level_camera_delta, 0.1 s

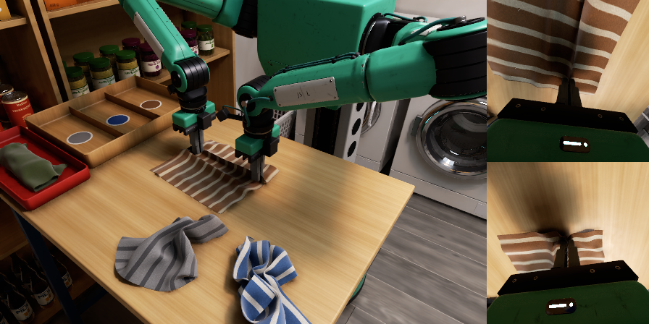R -128 534 816, 0 100 0, 62 0 79, 4. L 29 533 694, 0 100 0, 62 0 79, 2. Base. Camera 551, 0 58 81, 100 1 0

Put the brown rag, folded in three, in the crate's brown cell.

R497484497499500501502 L497484497500500500498 B500500500
